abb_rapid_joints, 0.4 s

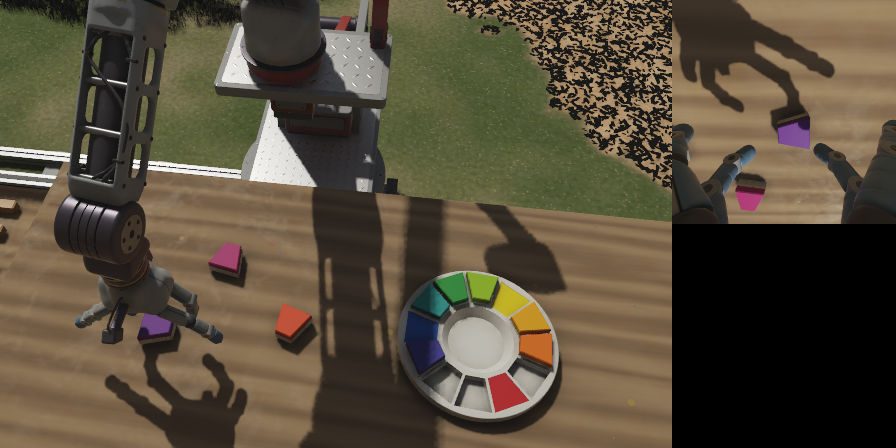R joints 8 44 89 0 47 81, 892 -89 905, 0 0 -100, 1 -100 0, 126, tips 18 -98 131, 18 104 128, -18 43 147, -18 -43 146. Torso joints 430. Camera 1249 227 1716, -57 -7 -82, -12 99 0
MoveAbsJ [8.3,44.3,89.0,0.3,46.9,81.2], vmax, fine, tool0;
g_MoveTo 126.1;
Set_thumb [18.4,-98.3,130.9];
Set_index [18.4,103.8,128.0];
Set_middle [-18.4,43.2,146.9];
Set_ring [-18.4,-42.6,146.4];
Set_torso [430.0];

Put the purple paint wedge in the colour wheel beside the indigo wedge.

MoveAbsJ [9.6,45.9,88.0,0.3,46.3,78.3], vmax, fine, tool0;
Set_thumb [18.4,-97.8,131.5];
Set_index [18.4,104.1,127.7];
Set_middle [-18.4,42.9,146.9];
Set_ring [-18.4,-42.7,146.3];
